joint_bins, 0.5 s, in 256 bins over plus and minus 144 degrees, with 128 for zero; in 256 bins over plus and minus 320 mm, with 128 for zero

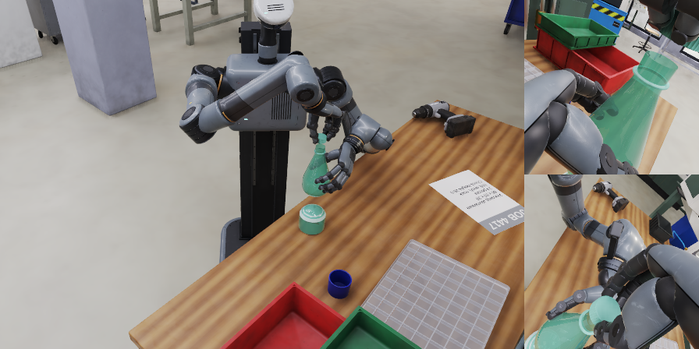R joints 87 20 -35 87 110 -98 -34, 435 137 352, 1 0 -100, -58 81 0, 24, tips 17 25 123, 25 67 125, 6 64 124, -14 43 56. L joints -9 33 16 134 -109 66 -135, 438 137 218, 12 -85 -52, -99 -14 0, 65, tips 18 -5 124, 27 -82 125, 6 -91 125, -16 -88 121. Torso joints 605. Camera 1472 -78 1009, -79 4 -61, 4 100 1

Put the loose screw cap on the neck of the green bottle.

127 128 127 129 127 129 127 22 128 128 128 128 128 128 128 128 128 128 128 128 128 128 128 128 128 128 128 135 128 128 128 128 128 128 128 128 128 128 128 128 128
